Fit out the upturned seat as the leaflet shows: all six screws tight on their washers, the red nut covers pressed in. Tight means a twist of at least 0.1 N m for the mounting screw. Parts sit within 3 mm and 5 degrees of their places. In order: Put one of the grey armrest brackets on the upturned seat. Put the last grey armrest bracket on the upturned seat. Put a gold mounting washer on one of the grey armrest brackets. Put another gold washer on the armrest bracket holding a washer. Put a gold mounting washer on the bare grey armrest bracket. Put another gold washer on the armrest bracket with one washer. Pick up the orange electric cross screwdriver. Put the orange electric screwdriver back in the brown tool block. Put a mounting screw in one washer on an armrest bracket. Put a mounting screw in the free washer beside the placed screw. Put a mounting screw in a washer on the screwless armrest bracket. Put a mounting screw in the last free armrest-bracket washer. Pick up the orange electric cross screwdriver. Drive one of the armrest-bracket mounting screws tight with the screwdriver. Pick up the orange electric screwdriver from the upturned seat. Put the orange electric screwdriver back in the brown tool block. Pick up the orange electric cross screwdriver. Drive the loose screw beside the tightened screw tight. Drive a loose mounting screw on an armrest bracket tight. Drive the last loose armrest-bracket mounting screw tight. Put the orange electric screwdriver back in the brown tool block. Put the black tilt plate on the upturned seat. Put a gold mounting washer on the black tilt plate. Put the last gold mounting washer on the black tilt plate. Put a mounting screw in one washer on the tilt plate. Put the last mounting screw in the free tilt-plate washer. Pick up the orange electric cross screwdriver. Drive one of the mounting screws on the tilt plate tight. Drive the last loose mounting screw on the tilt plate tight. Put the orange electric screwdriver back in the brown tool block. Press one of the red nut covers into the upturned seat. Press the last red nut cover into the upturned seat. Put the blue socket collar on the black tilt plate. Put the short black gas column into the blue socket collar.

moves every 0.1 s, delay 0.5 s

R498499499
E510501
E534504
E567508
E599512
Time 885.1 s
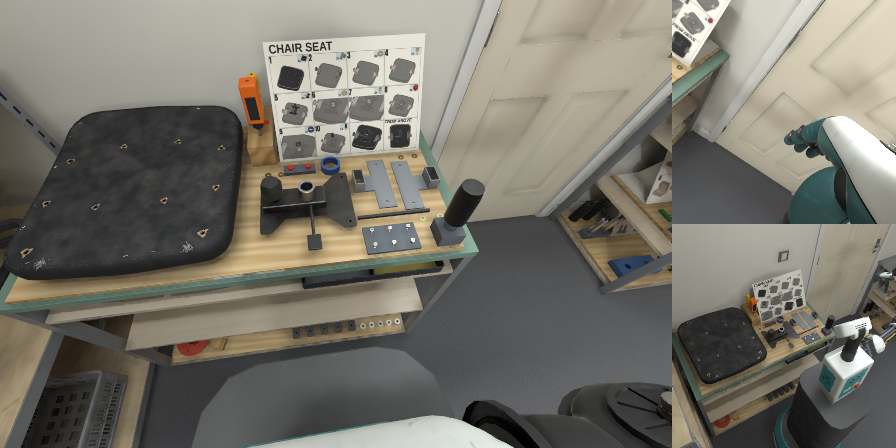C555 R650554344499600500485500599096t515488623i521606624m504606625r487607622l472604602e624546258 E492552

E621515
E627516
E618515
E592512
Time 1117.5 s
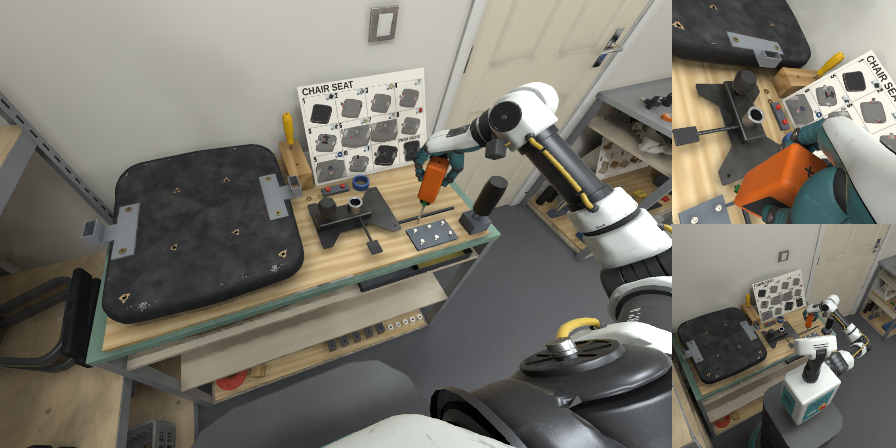C551 R556609377500600501414500551035t514521624i525571625m507572626r490544556l478542551e604582293 E480550

R499496499
hold
hold
hold
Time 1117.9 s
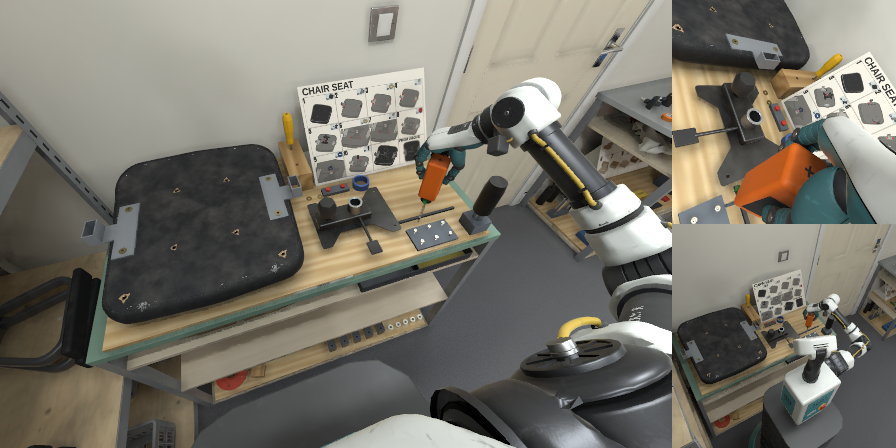C551 R556607377500600501414500551035t514521624i525571625m507572626r490544556l478542551e604581294 E480550

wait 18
R499498499
R499499499
R499501499
R499501499
R499501499
R499501499
R499501499
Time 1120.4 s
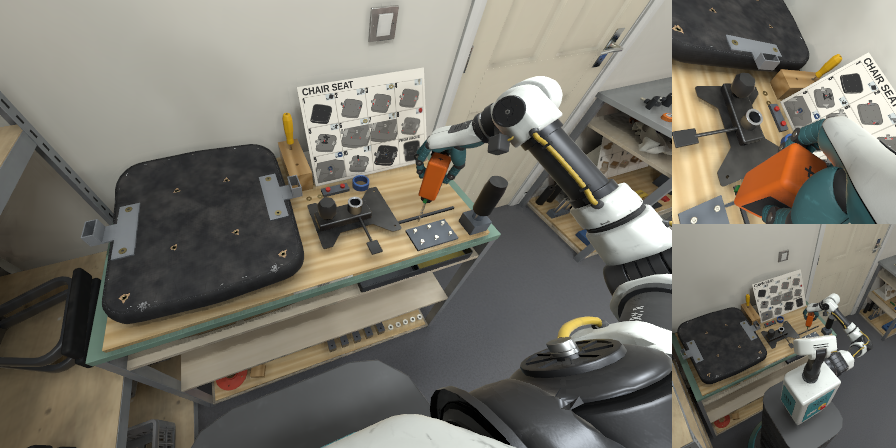C551 R556607377500600501414500551035t514521624i525571625m507572626r490544556l478542551e605581294 E480550

R499501499
R499501499
R499501499
R499501499
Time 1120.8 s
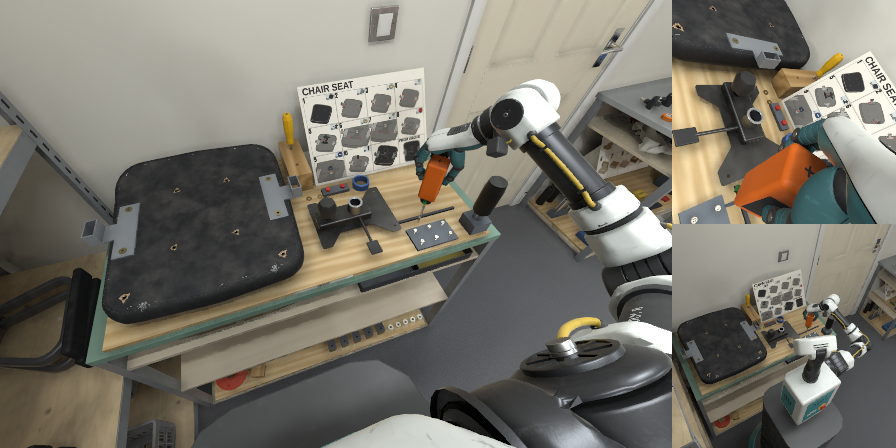C551 R556609377500600501414500551035t514521624i525571625m507572626r490544556l478542551e604582294 E480550

R499501499
R499501499
R499501499
R499501498
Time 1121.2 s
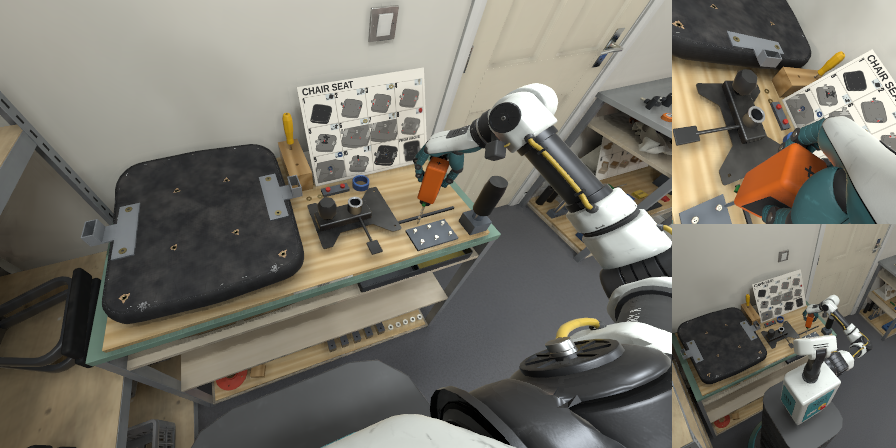C551 R556610377500600501414500551035t514521624i525571625m507572626r490544556l478542551e604582293 E480550

R499501498
R499501499
R499501499
R499501499
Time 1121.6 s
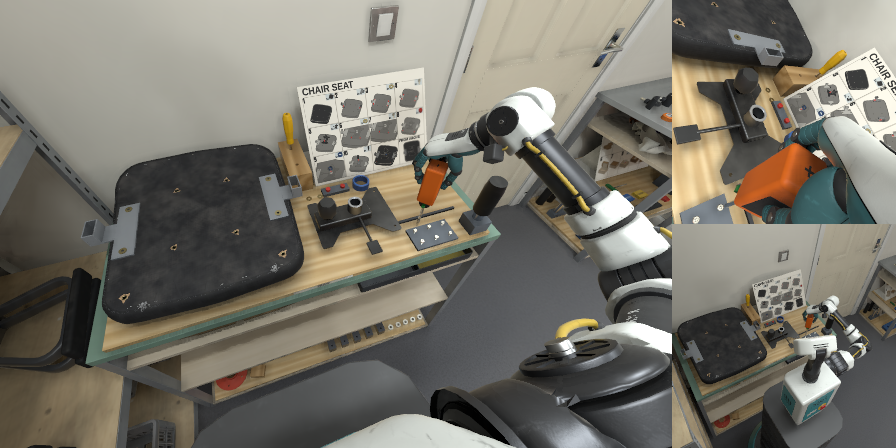C551 R556612377500600501414500551035t514521624i525571625m507572626r490544556l478542551e604583293 E480550

R499502499
R499502499
R499501499
R499500499
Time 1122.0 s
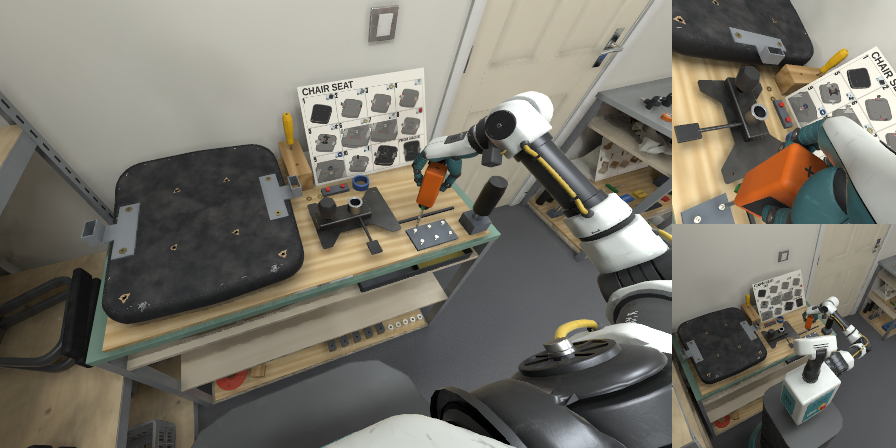C551 R556613377500600501414500551035t514521624i525571625m507572626r490544556l478542551e604584293 E480550

R499500499
R499500499
hold
hold
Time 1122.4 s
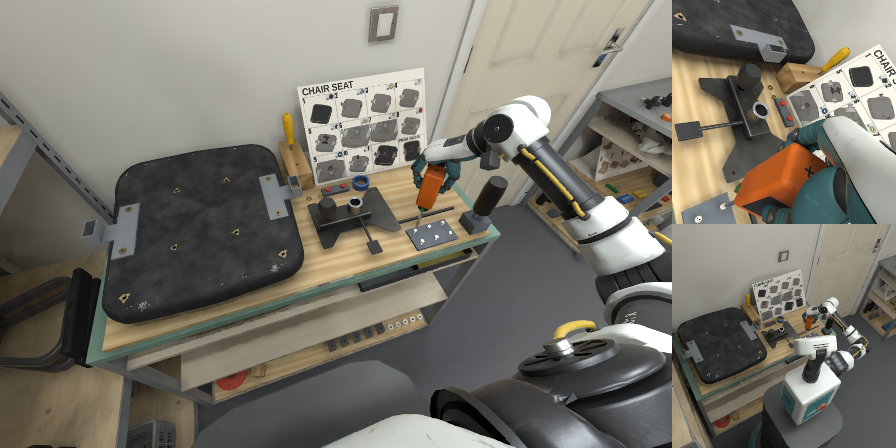C551 R556615377500600501414500551035t514521624i525571625m507572626r490544556l478542551e604585292 E480550

hold
hold
hold
hold
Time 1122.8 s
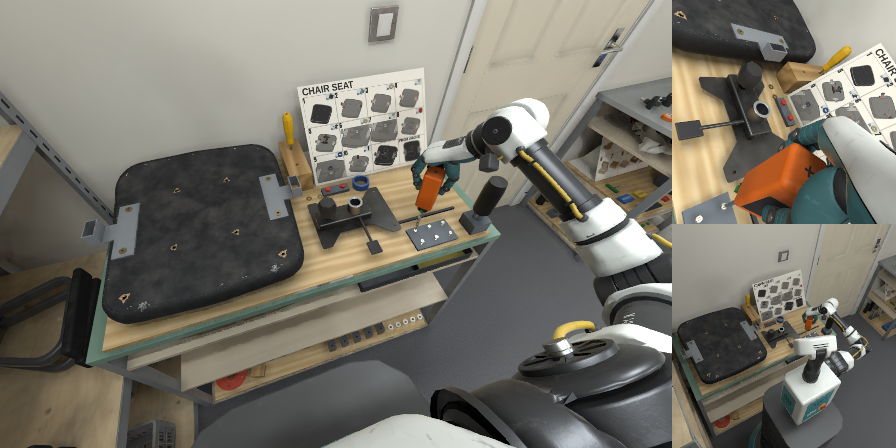C551 R556616377500600501414500551035t514521624i525571625m507572626r490544556l478542551e603585292 E480550

R499498499
R499499499
R499500499
hold
R500499499
R500500499
hold
R499497499
hold
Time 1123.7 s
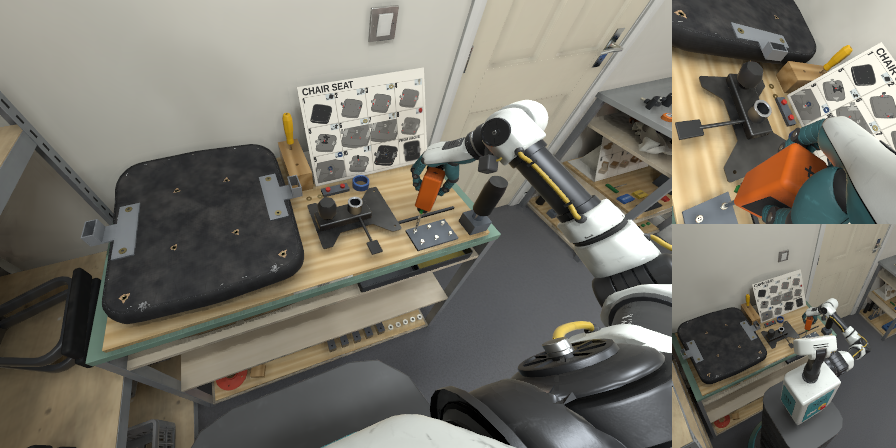C551 R556617377500600501414500551035t514521624i525571625m507572626r490544556l478542551e603586292 E480550

hold
hold
hold
hold
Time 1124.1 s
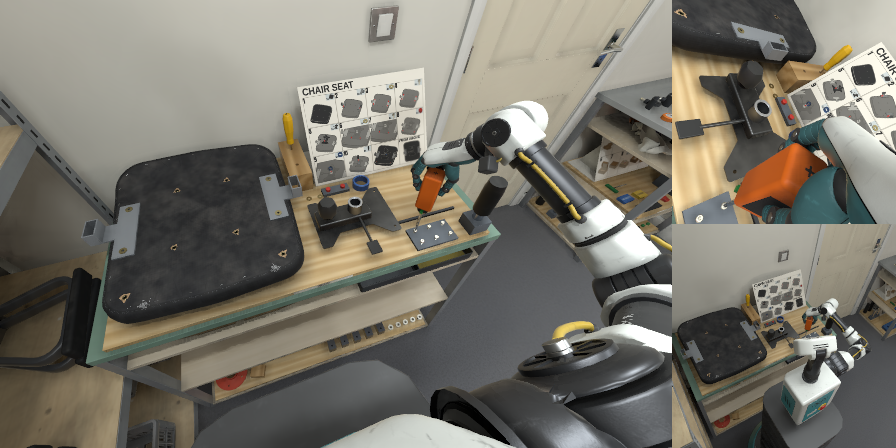C552 R558619373500600502414500551035t514521624i525571625m507572626r490544556l478542551e605588287 E480550

R499496499
hold
R499495499
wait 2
R498497499
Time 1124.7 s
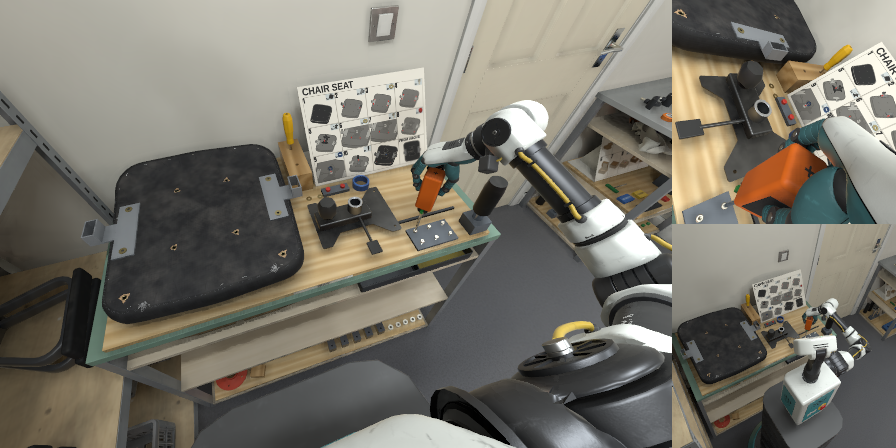C551 R556617377500600501414500551035t514521624i525571625m507572626r490544556l478542551e603586292 E480550

hold
hold
hold
hold
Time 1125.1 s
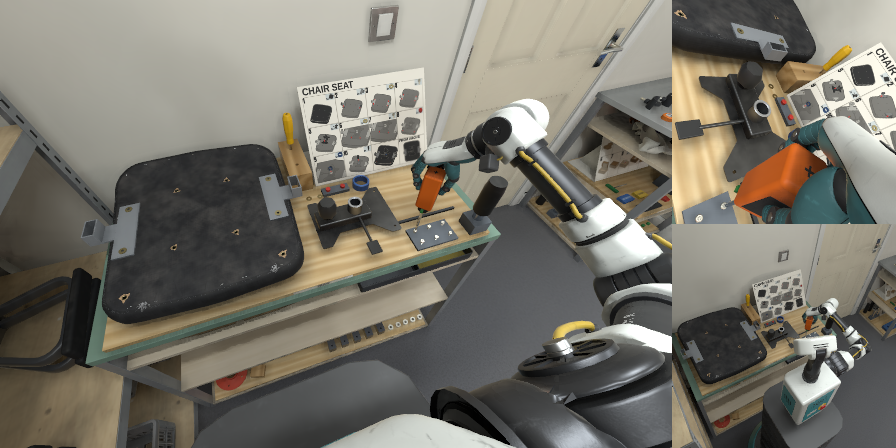C551 R556616377500600501414500551035t514521624i525571625m507572626r490544556l478542551e603585292 E480550

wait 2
R500498499
R500499499
hold
R499500498
hold
R499499499
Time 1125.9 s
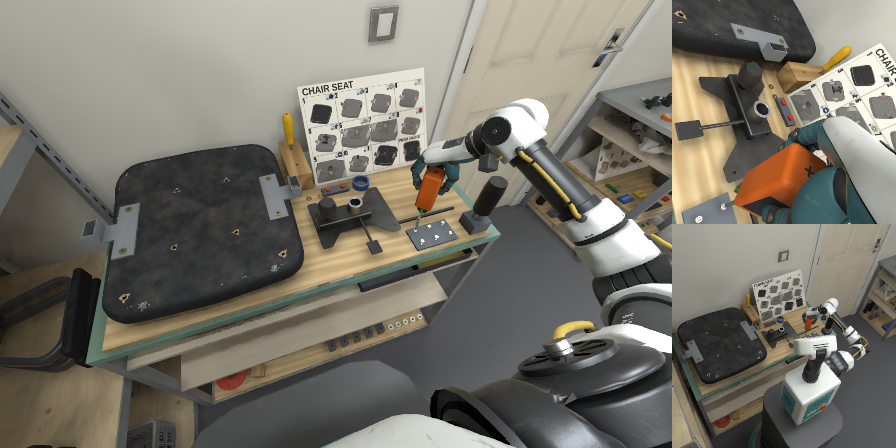C551 R556616377500600501414500551035t514521624i525571625m507572626r490544556l478542551e603586292 E480550

R499500499
hold
R499499499
hold
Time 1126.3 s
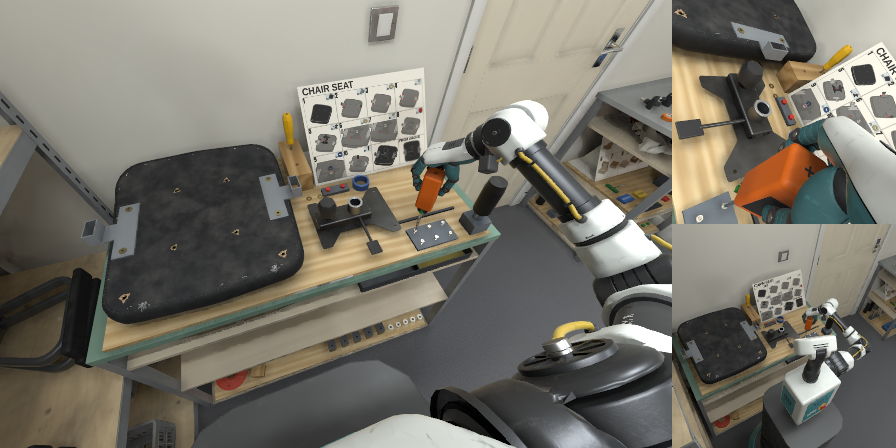C551 R556617377500600501414500551035t514521624i525571625m507572626r490544556l478542551e603586292 E480550

hold
hold
hold
hold
hold
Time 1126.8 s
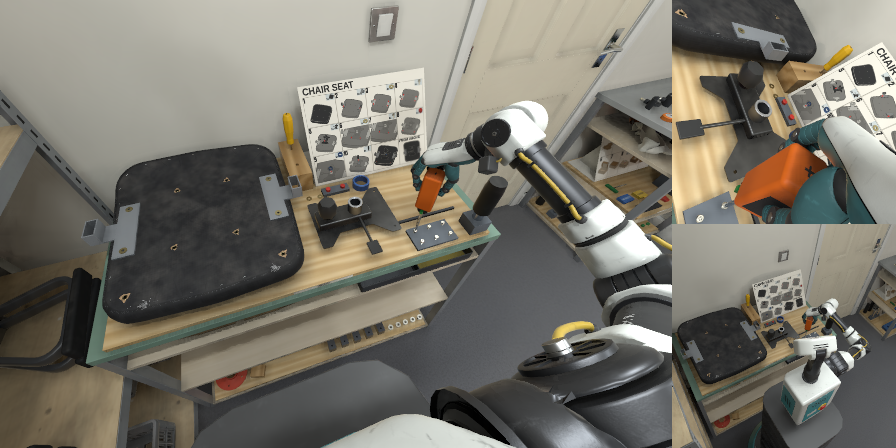C552 R558619373500600502414500551035t514521624i525571625m507572626r490544556l478542551e605588287 E480550

R499498500
R499497500
R499496499
R499496499
R499496499
hold
R498496499
hold
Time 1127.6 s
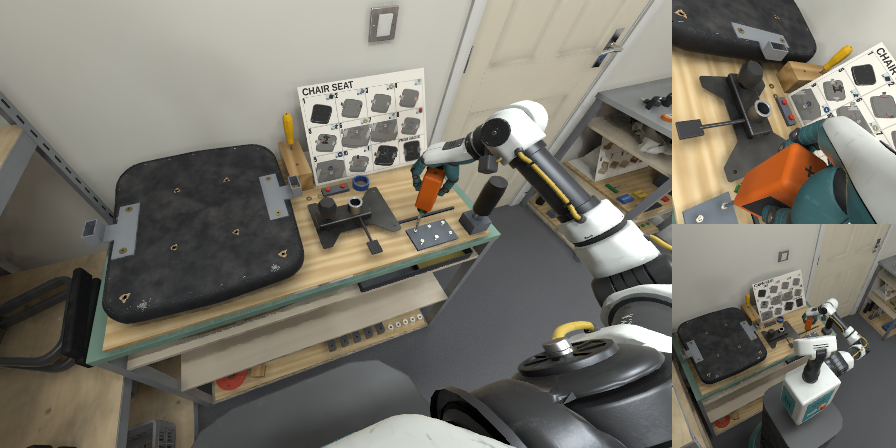C552 R558619373500600501414500551035t514521624i525571625m507572626r490544556l478542551e605588287 E480550

hold
hold
hold
hold
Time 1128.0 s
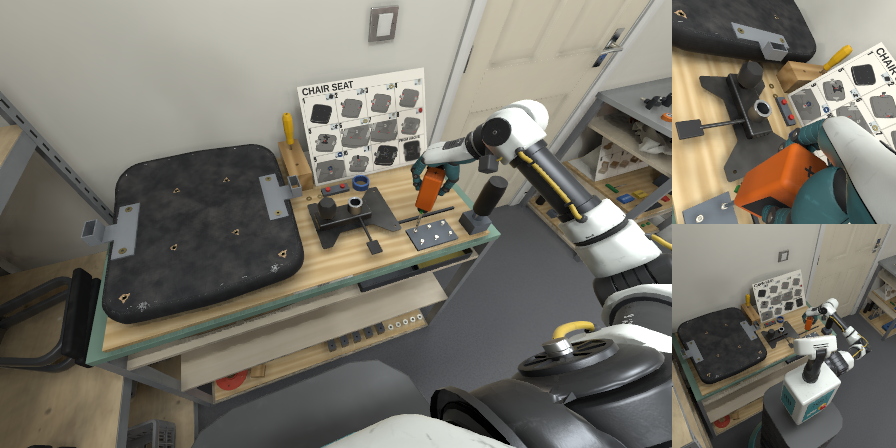C551 R556617377500600501414500551035t514521624i525571625m507572626r490544556l478542551e603586292 E480550

hold
R499498499
R499499499
R499500499
R499500499
hold
R499500498
hold
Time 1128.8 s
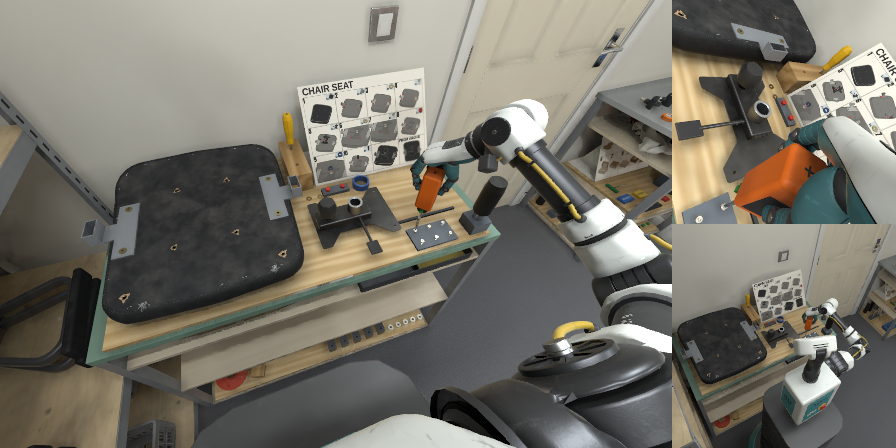C551 R556617377500600501414500551035t514521624i525571625m507572626r490544556l478542551e603586292 E480550

R499499499
hold
hold
hold
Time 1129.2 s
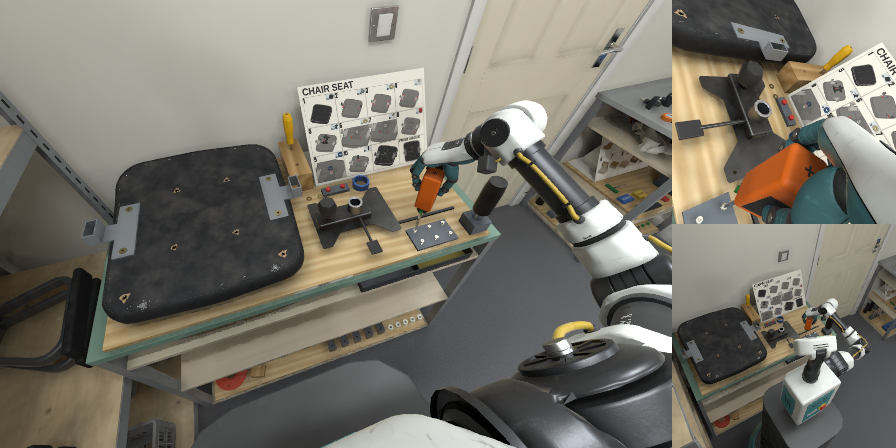C552 R558619373500600502414500551035t514521624i525571625m507572626r490544556l478542551e605588287 E480550

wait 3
R499498499
hold
R499497500
R499496500
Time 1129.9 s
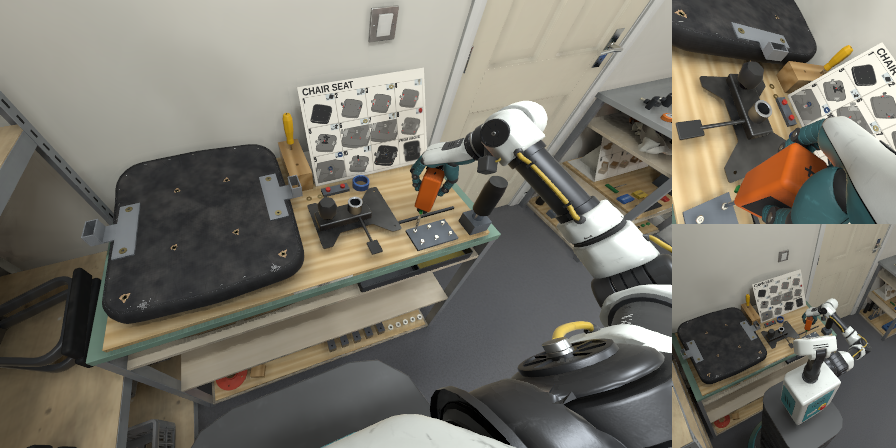C552 R558619373500600501414500551035t514521624i525571625m507572626r490544556l478542551e605588287 E480550

hold
R498495499
hold
R498496500
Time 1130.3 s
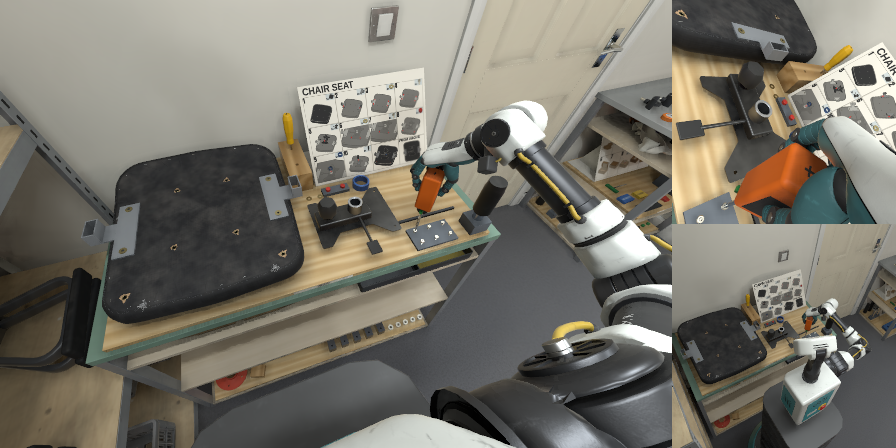C552 R558619372500600501414500551035t514521624i525571625m507572626r490544556l478542551e605588287 E480550

hold
hold
hold
hold
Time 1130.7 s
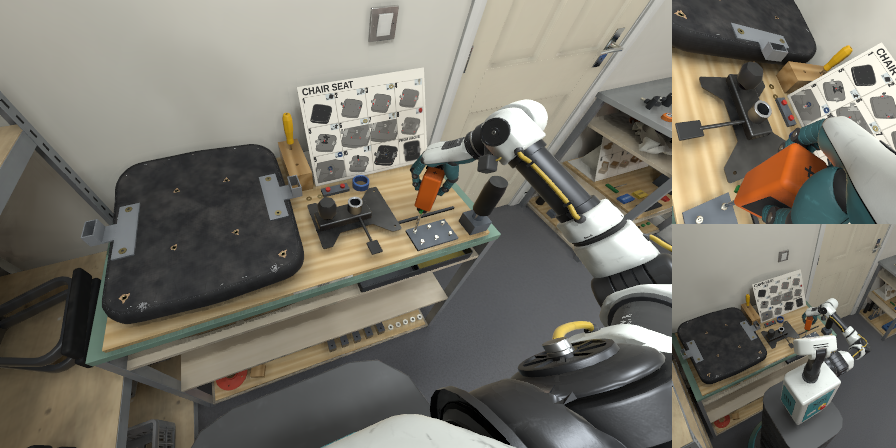C551 R555617377500600501414500551035t514521624i525571625m507572626r490544556l478542551e603586292 E480550

hold
hold
R499499499
hold
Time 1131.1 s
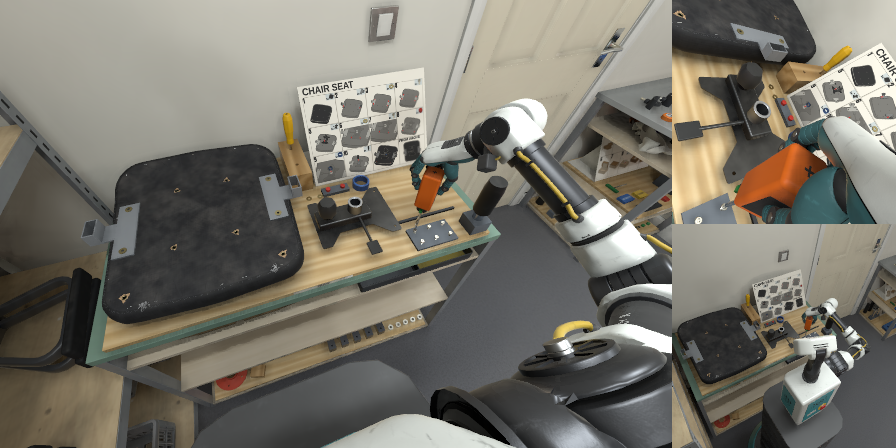C551 R555617378501600501414500551035t514521624i525571625m507572626r490544556l478542551e603587293 E480550

R499500499
hold
R499499499
R499500499
hold
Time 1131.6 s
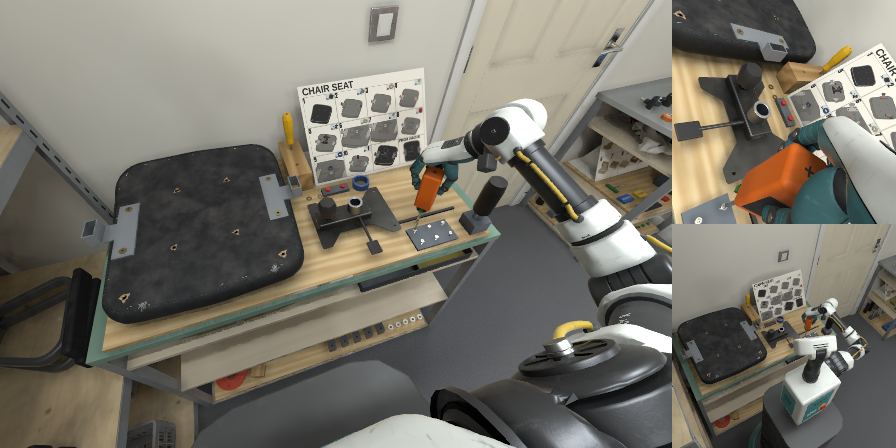C551 R555617378500600501414500551035t514521624i525571625m507572626r490544556l478542551e602587293 E480550

R499499499
hold
hold
hold
hold
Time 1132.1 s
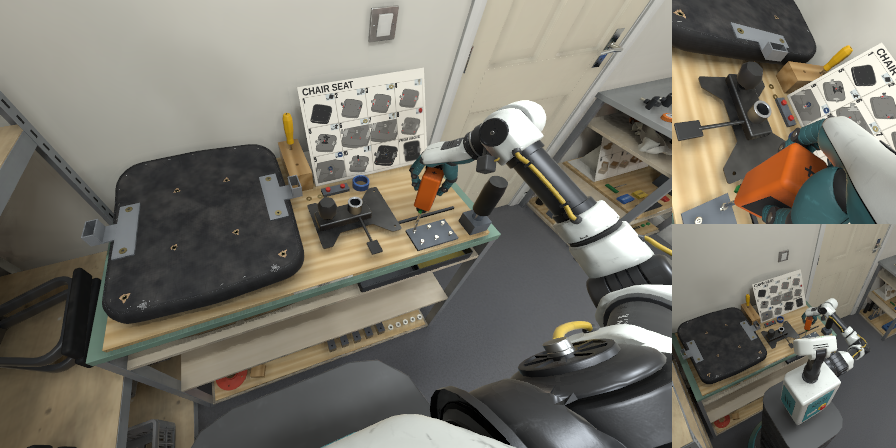C552 R557619373500600502414500551035t514521624i525571625m507572626r490544556l478542551e604589288 E480550

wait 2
R499498499
hold
R499497499
R499496499
hold
R499495500
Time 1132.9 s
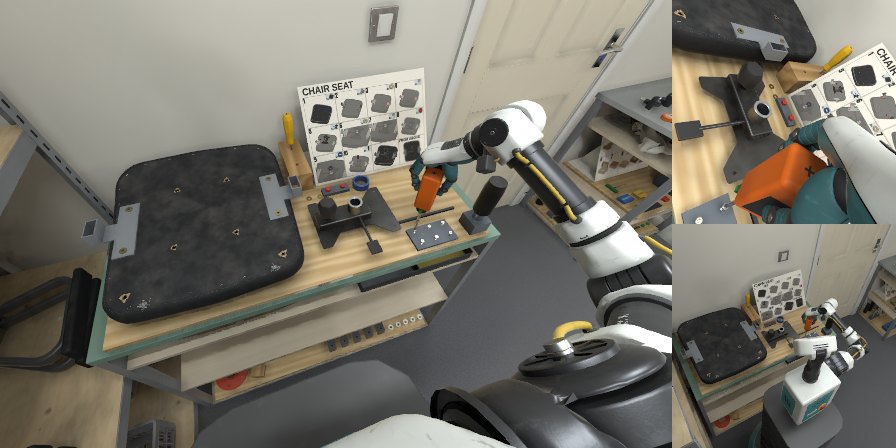C552 R557619373500600501414500551035t514521624i525571625m507572626r490544556l478542551e604589288 E480550

hold
R499496500
R499498500
hold
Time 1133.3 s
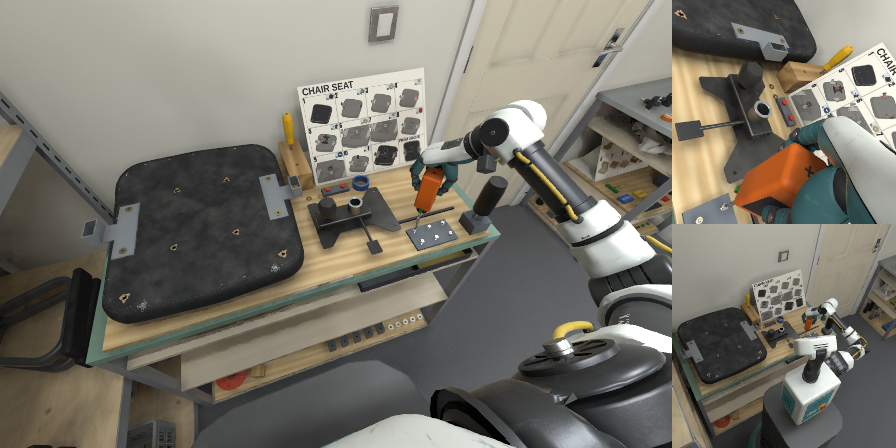C551 R555617378500600501414500551035t514521624i525571625m507572626r490544556l478542551e603587292 E480550

hold
hold
R499497499
hold
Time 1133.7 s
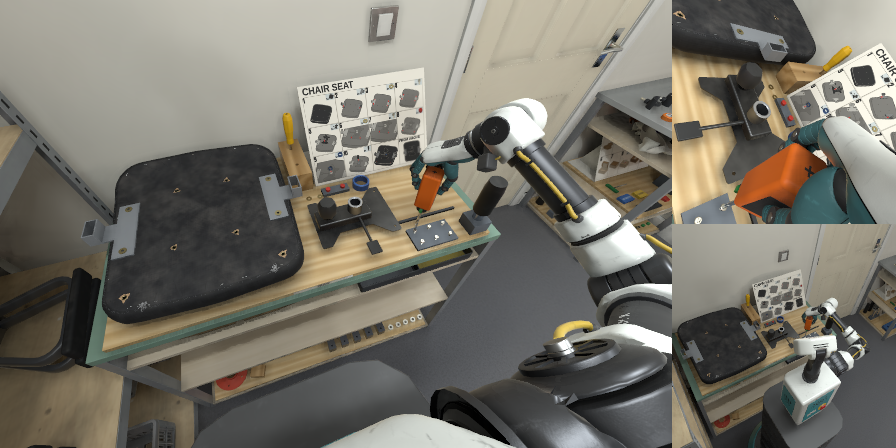C551 R555616378500600501414500551035t514521624i525571625m507572626r490544556l478542551e602587293 E480550

R500498499
R500499499
R500500499
hold
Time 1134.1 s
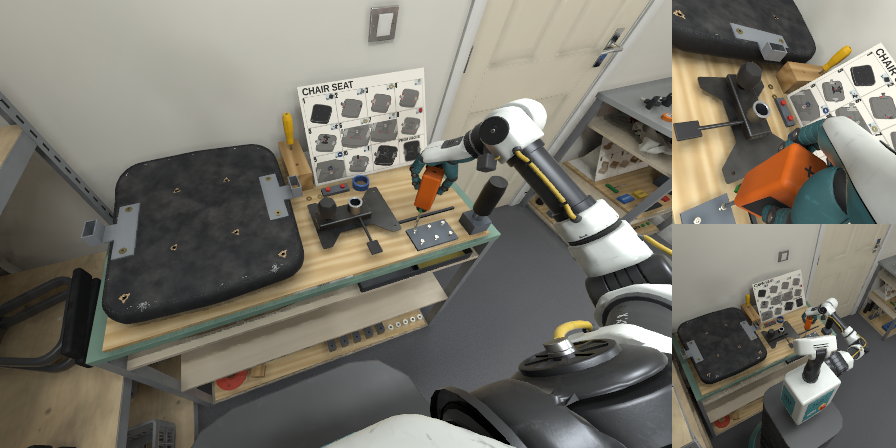C551 R555617378500600501414500551035t514521624i525571625m507572626r490544556l478542551e602587293 E480550

R499500498
hold
R499499499
hold
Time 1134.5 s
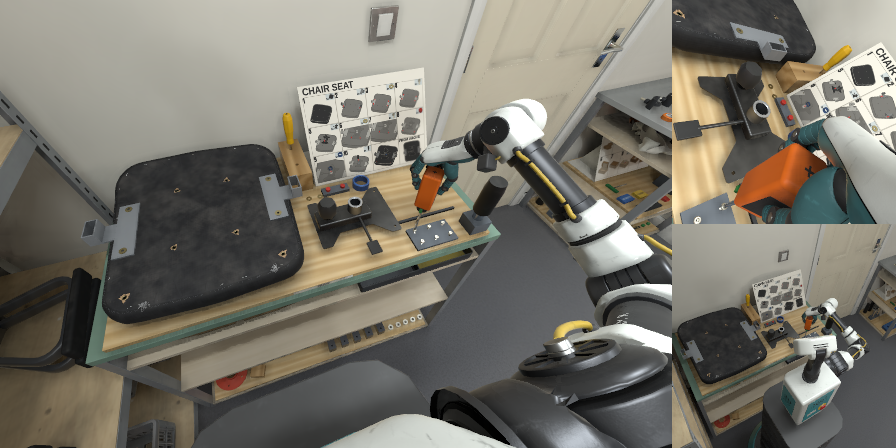C551 R556617378500600501414500551035t514521624i525571625m507572626r490544556l478542551e602587293 E480550

hold
hold
hold
R499498499
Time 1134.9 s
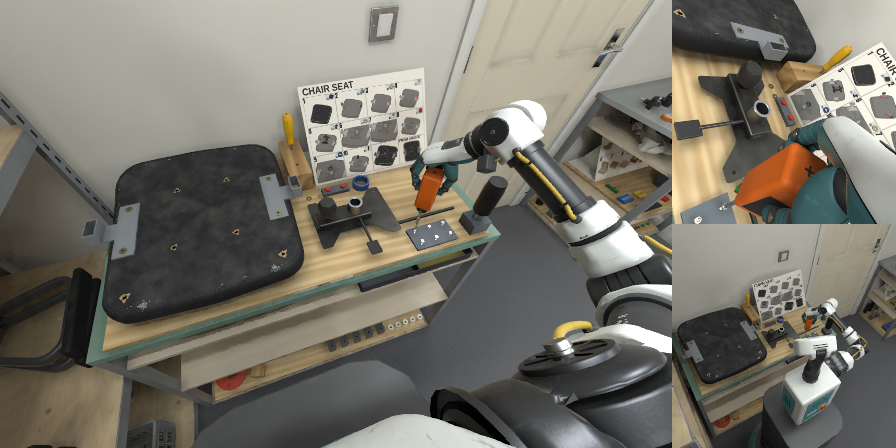C552 R558619373500600502414500551035t514521624i525571625m507572626r490544556l478542551e604589288 E480550

hold
hold
R499499499
hold
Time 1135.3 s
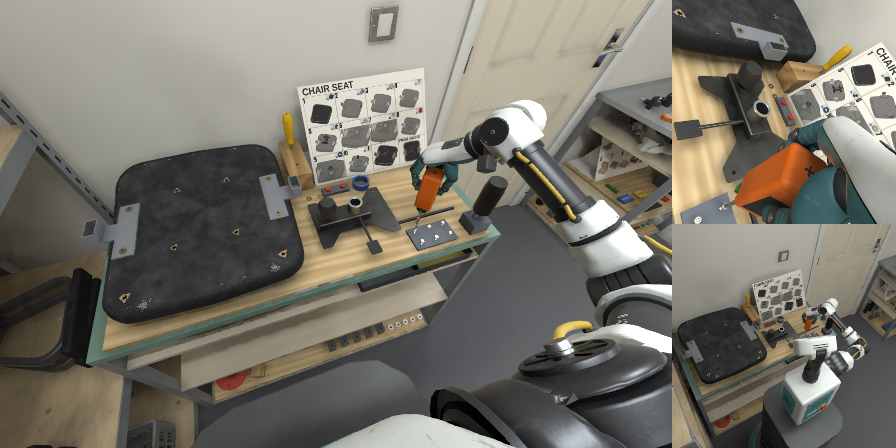C552 R558619373500600501414500551035t514521624i525571625m507572626r490544556l478542551e604589288 E480550

R499498499
R499497500
R499496500
hold
R499496499
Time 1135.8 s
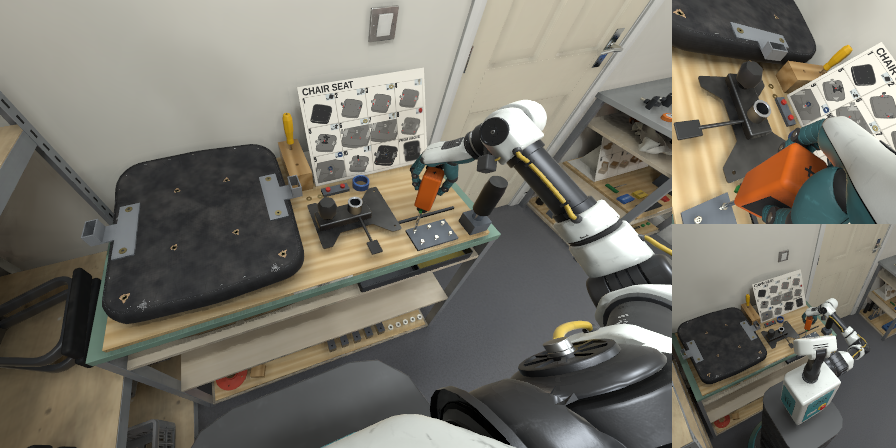C552 R558619373500600501414500551035t514521624i525571625m507572626r490544556l478542551e604589288 E480550

hold
R500497498
hold
hold
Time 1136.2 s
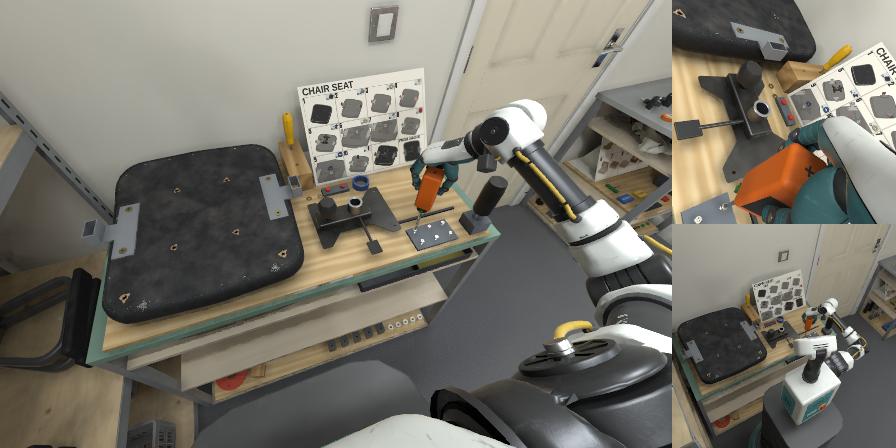C552 R558619373500600501414500551035t514521624i525571625m507572626r490544556l478542551e604589288 E480550

hold
hold
hold
R499498500
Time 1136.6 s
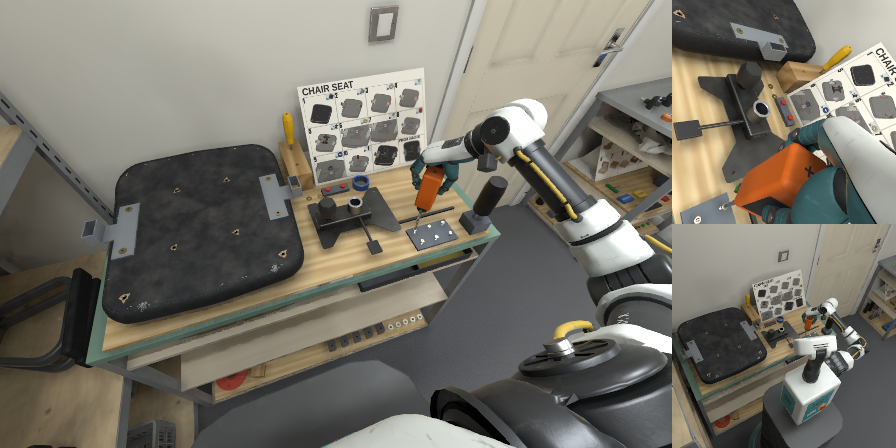C551 R556617378500600501414500551035t514521624i525571625m507572626r490544556l478542551e602587293 E480550

R499499500
hold
R499500499
hold
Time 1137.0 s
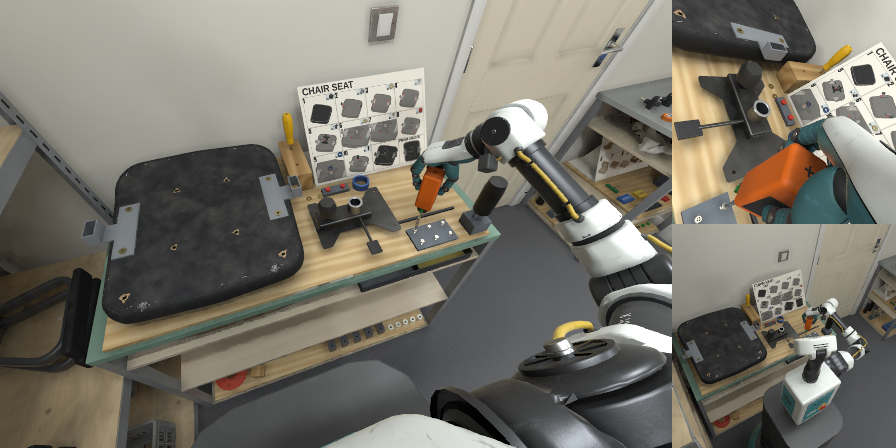C551 R556617378500600501414500551035t514521624i525571625m507572626r490544556l478542551e603586292 E480550

hold
R499499499
hold
hold
hold
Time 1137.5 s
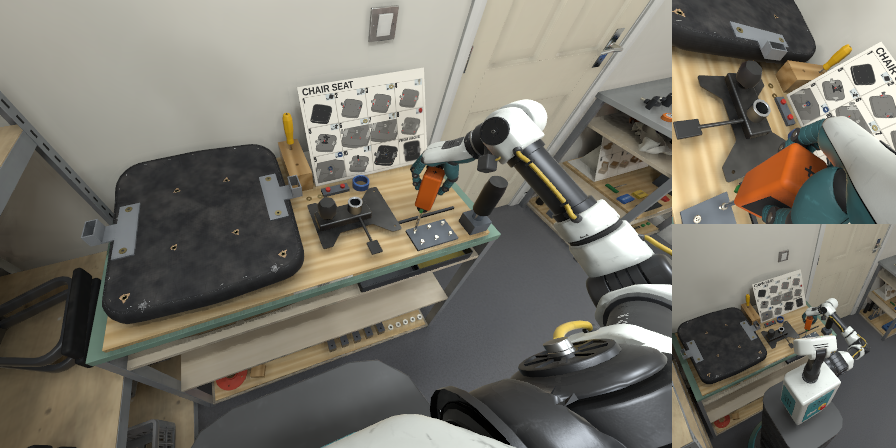C551 R556617378500600502414500551035t514521624i525571625m507572626r490544556l478542551e602587293 E480550

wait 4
R499498499
hold
R499497499
R499496499
hold
R499495499
hold
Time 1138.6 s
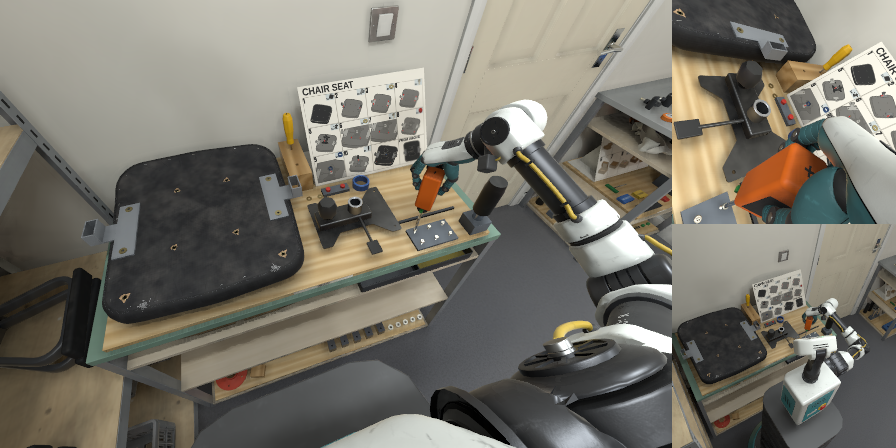C552 R558619373500600501414500551035t514521624i525571625m507572626r490544556l478542551e604589288 E480550

R500496499
hold
hold
hold
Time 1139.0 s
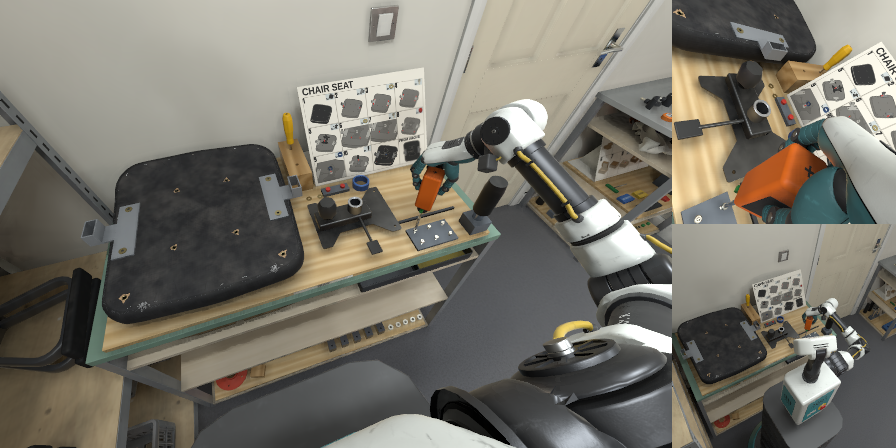C551 R556617378500600501414500551035t514521624i525571625m507572626r490544556l478542551e602587293 E480550

hold
hold
R499498498
hold
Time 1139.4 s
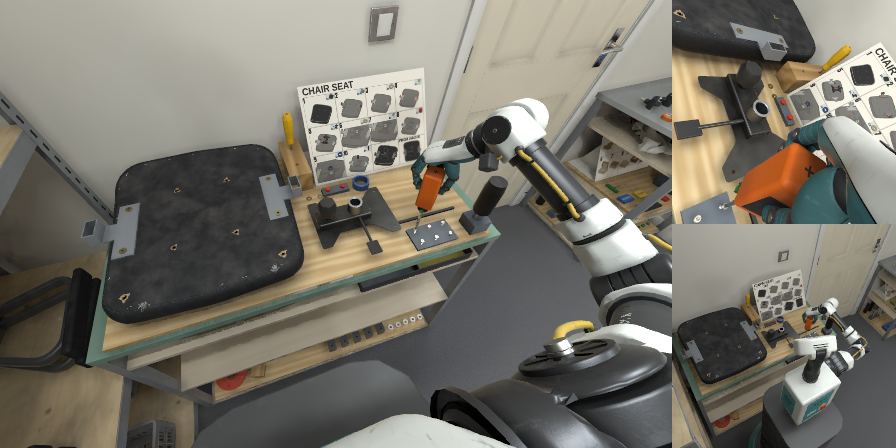C551 R556616378500600501414500551035t514521624i525571625m507572626r490544556l478542551e603586293 E480550

R499499498
R499499499
R499500499
hold
R499500499
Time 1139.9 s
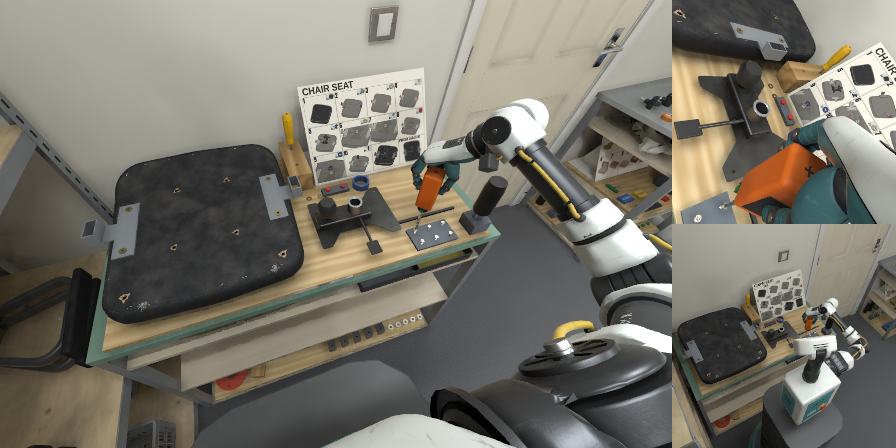C551 R556617378500600501414500551035t514521624i525571625m507572626r490544556l478542551e603586292 E480550

hold
R500499499
hold
hold
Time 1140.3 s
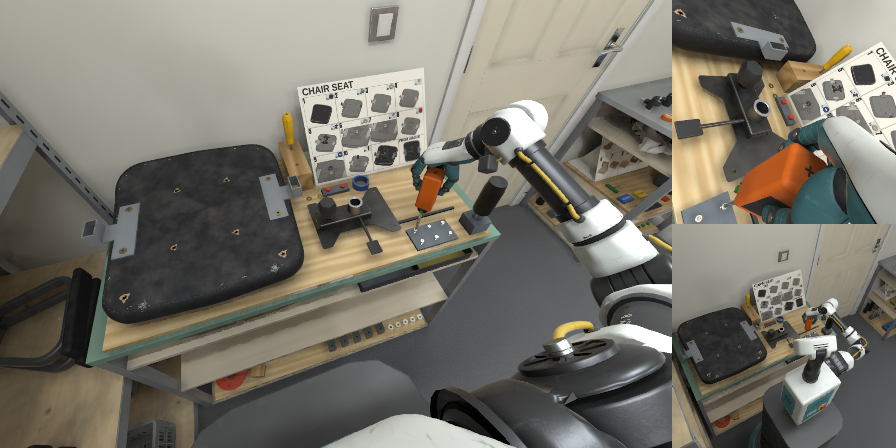C551 R556617378500600502414500551035t514521624i525571625m507572626r490544556l478542551e603586292 E480550

hold
hold
hold
hold
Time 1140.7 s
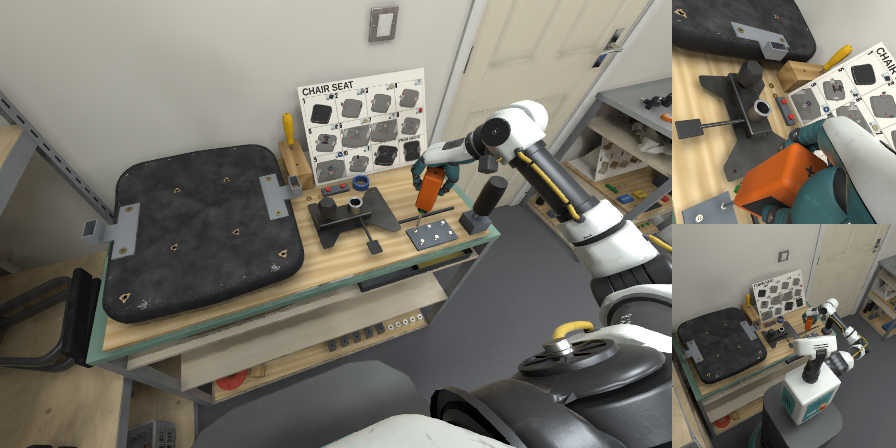C552 R558619373500600501414500551035t514521624i525571625m507572626r490544556l478542551e605588288 E480550

hold
R499498499
R499497499
hold
R498496500
R498495499
hold
R499496498
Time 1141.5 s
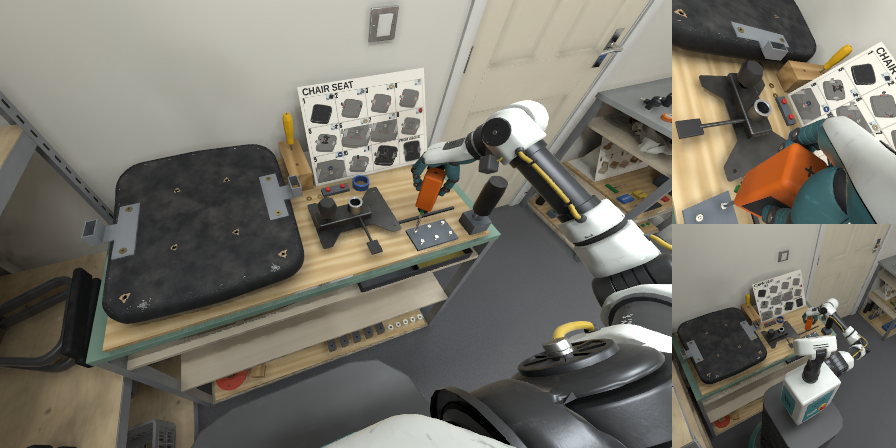C552 R558619373500600501414500551035t514521624i525571625m507572626r490544556l478542551e605588287 E480550

R499497498
hold
R499498498
hold
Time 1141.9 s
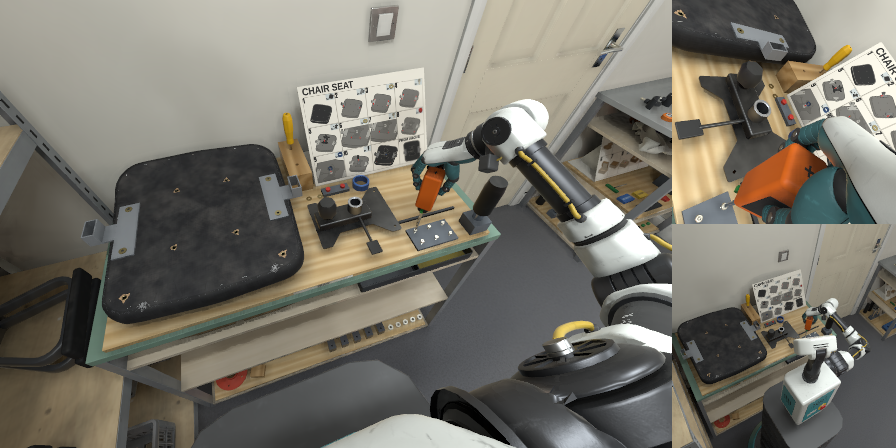C551 R556617378500600501414500551035t514521624i525571625m507572626r490544556l478542551e603586292 E480550

hold
hold
R499498499
R499499499
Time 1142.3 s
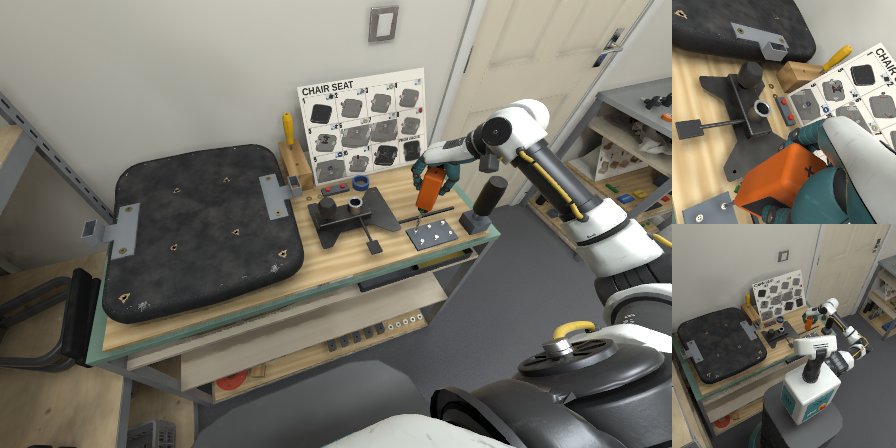C551 R556617377500600501414500551035t514521624i525571625m507572626r490544556l478542551e604585292 E480550

hold
R499499499
R499500499
hold
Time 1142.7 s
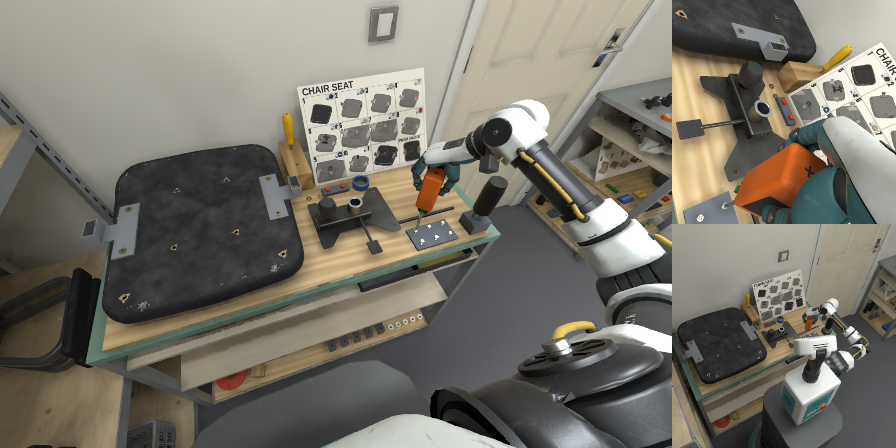C551 R556617377500600501414500551035t514521624i525571625m507572626r490544556l478542551e604585292 E480550

hold
hold
hold
hold
